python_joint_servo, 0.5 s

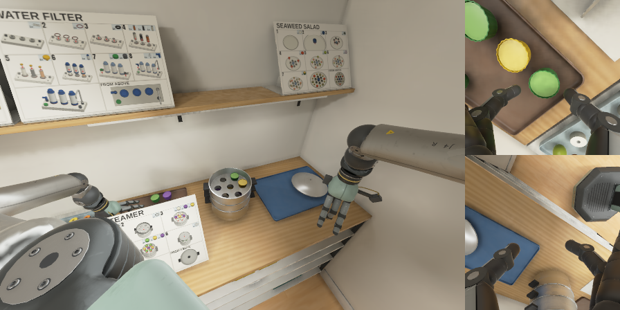R joints 114 2 -127 71 -63 34 -23, 618 -33 281, 0 0 -100, -100 -5 0, 62, tips 0 -41 145, 23 100 132, 0 39 146, -23 100 132. L joints 91 116 -124 80 -49 10 57, 159 741 63, 17 0 -99, -99 0 -17, 58, tips 0 39 145, 23 -102 129, 0 -37 146, -23 -102 129. Torso joints 885. Base. Head 36 35. Camera 125 55 768, 66 47 -58, 58 -81 0
right.servo_j([1.993, 0.033, -2.208, 1.236, -1.103, 0.600, -0.409])
right.gripper.move(0.062)
right.move_thumb(0.000, -0.041, 0.145)
right.move_index(0.023, 0.100, 0.132)
right.move_middle(0.000, 0.039, 0.146)
right.move_ring(-0.023, 0.100, 0.132)
left.servo_j([1.593, 2.029, -2.161, 1.404, -0.863, 0.176, 0.991])
left.gripper.move(0.058)
left.move_thumb(0.000, 0.039, 0.145)
left.move_index(0.023, -0.102, 0.129)
left.move_middle(0.000, -0.037, 0.146)
left.move_ring(-0.023, -0.102, 0.129)
torso.move(0.885)
base.move(0.000, 0.000, 0.000)
head.move(0.621, 0.618)

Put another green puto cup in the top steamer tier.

right.move_index(0.023, 0.102, 0.129)
right.move_ring(-0.023, 0.102, 0.129)
left.servo_j([1.643, 2.000, -2.289, 1.367, -0.772, 0.187, 1.011])
head.move(0.619, 0.619)
